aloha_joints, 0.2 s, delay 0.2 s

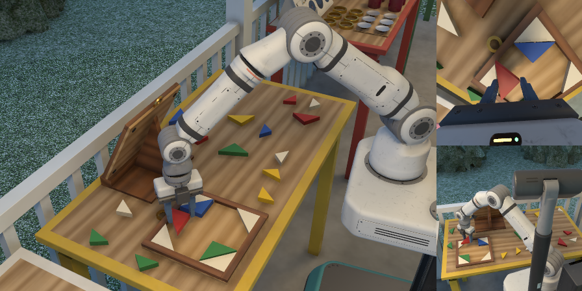R joints -35 45 89 0 46 84, 553 339 74, 0 -1 -100, -76 -65 1, 47. Torso joints 505. Base. Camera 142 1140 960, 29 -75 -60, -94 -35 -1
[-0.604, 0.788, 1.562, -0.005, 0.799, 1.471, 0.43, 0.505, 0.000, 0.000, 0.000]

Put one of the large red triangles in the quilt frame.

[-0.633, 0.844, 1.527, 0.006, 0.774, 1.543, 0.40, 0.505, 0.000, 0.000, 0.000]
